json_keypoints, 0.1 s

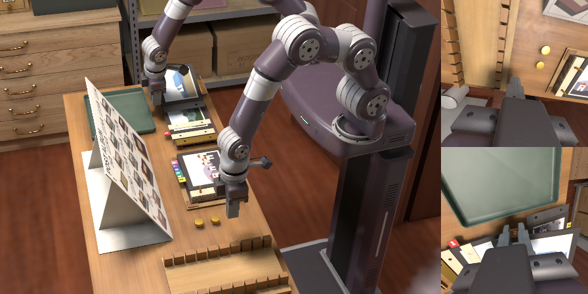R 465 -357 923, -2 -25 -97, -5 -97 26, 18. L 419 246 967, -1 0 -100, -6 -100 0, 0. Base. Camera 842 1343 2129, -26 -73 -63, -95 32 2
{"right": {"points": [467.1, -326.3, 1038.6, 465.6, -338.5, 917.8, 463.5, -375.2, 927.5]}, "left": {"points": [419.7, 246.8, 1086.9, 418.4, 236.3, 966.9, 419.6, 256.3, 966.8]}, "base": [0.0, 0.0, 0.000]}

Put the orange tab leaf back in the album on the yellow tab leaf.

{"right": {"points": [466.6, -324.2, 1043.1, 465.2, -333.4, 922.5, 463.5, -362.6, 928.4]}, "left": {"points": [419.7, 246.7, 1086.9, 418.2, 234.6, 967.0, 419.6, 257.8, 966.9]}, "base": [0.2, 0.0, 0.000]}
